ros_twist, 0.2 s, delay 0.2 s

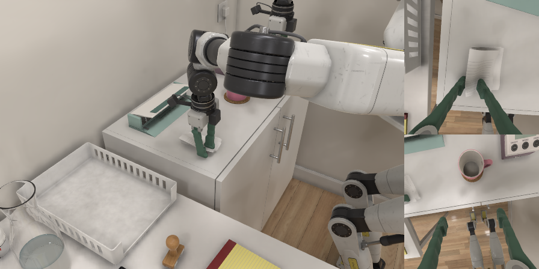R 511 46 983, 0 0 -100, 0 -100 0, 124. L 580 366 819, 0 -10 -100, 2 -100 10, 27. Camera 170 1057 1469, 42 -68 -60, -85 -52 0

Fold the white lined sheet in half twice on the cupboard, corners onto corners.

right_twist: {linear: {x: 0.000, y: 0.000, z: 0.000}, angular: {x: 0.00, y: 0.00, z: 0.00}}
right_gripper: {position: 0.124}
left_twist: {linear: {x: -0.001, y: 0.004, z: -0.002}, angular: {x: 0.15, y: 0.01, z: 0.00}}
left_gripper: {position: 0.031}
